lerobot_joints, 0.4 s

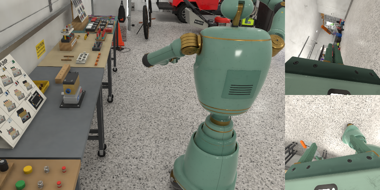R joints 137 31 -106 69 -112 133 47, 543 -237 1214, 1 0 -100, -86 -51 -1, 102. L joints 53 45 -66 83 3 33 -52, 610 139 934, 56 -82 9, 5 -7 -100, 5. Torso joints 289. Base. Camera -1221 599 1567, 87 -7 -49, -6 -100 4
{"right_j1.pos": 136.7, "right_j2.pos": 31.4, "right_j3.pos": -105.7, "right_j4.pos": 68.7, "right_j5.pos": -111.6, "right_j6.pos": 133.4, "right_j7.pos": 47.1, "right_grip.pos": 92, "left_j1.pos": 52.7, "left_j2.pos": 45.2, "left_j3.pos": -65.5, "left_j4.pos": 82.7, "left_j5.pos": 3.0, "left_j6.pos": 33.3, "left_j7.pos": -52.1, "left_grip.pos": 4, "t1.pos": 288.6, "forward.pos": 0.0, "left.pos": 0.0, "turn_left.pos": 0.0}

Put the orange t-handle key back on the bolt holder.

{"right_j1.pos": 135.3, "right_j2.pos": 36.7, "right_j3.pos": -100.0, "right_j4.pos": 75.5, "right_j5.pos": -109.0, "right_j6.pos": 127.3, "right_j7.pos": 45.1, "right_grip.pos": 92, "left_j1.pos": 54.3, "left_j2.pos": 48.1, "left_j3.pos": -66.4, "left_j4.pos": 88.4, "left_j5.pos": 3.2, "left_j6.pos": 31.2, "left_j7.pos": -49.1, "left_grip.pos": 0, "t1.pos": 288.7, "forward.pos": 0.0, "left.pos": -0.1, "turn_left.pos": 0.0}
